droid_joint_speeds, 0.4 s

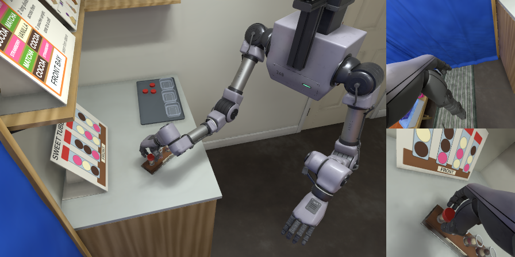R joints 33 -5 62 -40 -87 76, 603 -329 72, -1 -1 -100, 26 -97 1, 44, tips 15 18 125, 23 76 126, 5 77 125, -11 40 62, -27 38 56. L joints 4 14 127 11 -93 8, 457 313 154, 0 0 -100, -100 0 0, 96, tips 15 12 123, 26 -105 124, 5 -106 125, -16 -106 122, -40 -102 103. Torso joints 619. Base. Camera 1023 394 1040, -50 -52 -70, -72 69 0

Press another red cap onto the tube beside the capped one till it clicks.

[0.01, 0.00, 0.06, 0.00, -0.06, -0.05, 0.55, 0.000, 0.000, 0.000, 0.000, 0.000, 0.000, 0.000, 0.000, 0.000, 0.001, 0.000, 0.005, -0.001, 0.000, 0.003, 0.00, 0.00, 0.00, 0.00, 0.00, 0.00, 0.00, 0.000, 0.000, 0.000, 0.000, 0.000, 0.000, 0.000, 0.000, 0.000, 0.000, 0.000, 0.000, 0.000, 0.000, 0.000, 0.000, 0.000, 0.000, 0.000]
